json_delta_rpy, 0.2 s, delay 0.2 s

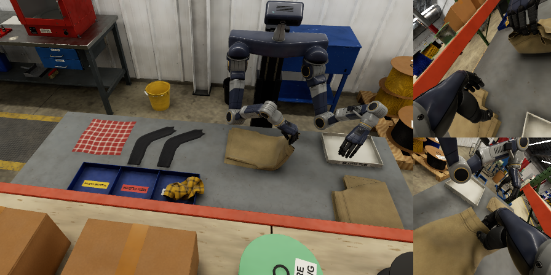R 429 95 168, 0 9 -100, 2 100 9, 0, tips 19 47 121, 23 63 127, 3 57 126, -13 51 122, -27 52 109. L 489 365 181, 10 -9 -99, -76 64 -13, 60, tips 15 -9 124, 21 -84 125, 4 -84 125, -13 -84 122, -28 -87 109. Base. Camera 1496 -173 1183, -71 -11 -70, -14 99 -2

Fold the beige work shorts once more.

{"right": {"position": {"x": -0.8, "y": -24.4, "z": 13.4}, "rotation": {"roll": 2.1, "pitch": -0.1, "yaw": 0.0}}}
